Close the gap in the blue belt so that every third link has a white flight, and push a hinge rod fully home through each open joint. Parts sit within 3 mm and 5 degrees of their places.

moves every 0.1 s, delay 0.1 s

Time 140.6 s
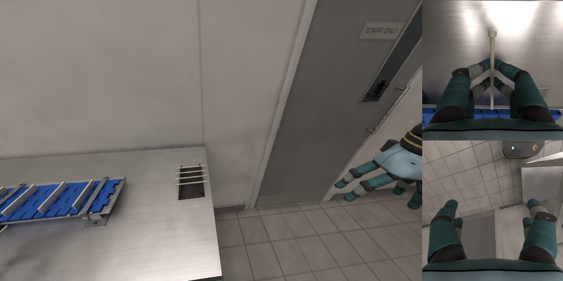C534 R593577301497600500401497515112t519434631i519566631m481566631r481434631e622552237 L323635287502600502401502489000t519504631i519494631m481494631r481504630e371572229

hold
L500499499
hold
hold
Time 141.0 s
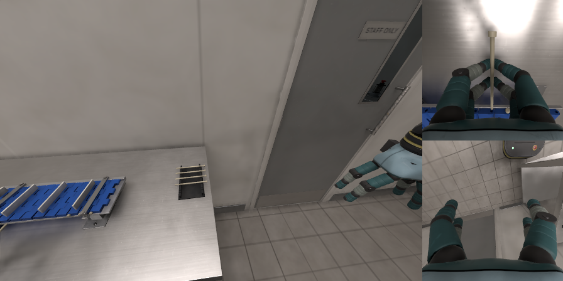C534 R593577301497600500401497515112t519434631i519566631m481566631r481434631e622552236 L320636288502600501401502489000t519504631i519494631m481494631r481504630e371571231

hold
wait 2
L502499499
hold
L502499499
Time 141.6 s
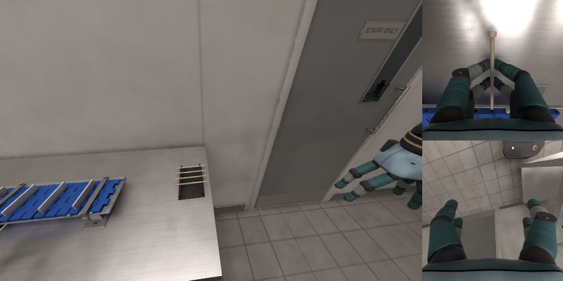C534 R593577301497600500401497515112t519434631i519566631m481566631r481434631e622552236 L320636288501600501401501489000t519504631i519494631m481494631r481504630e371571231

hold
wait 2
L500499501
L500500503
L500500505
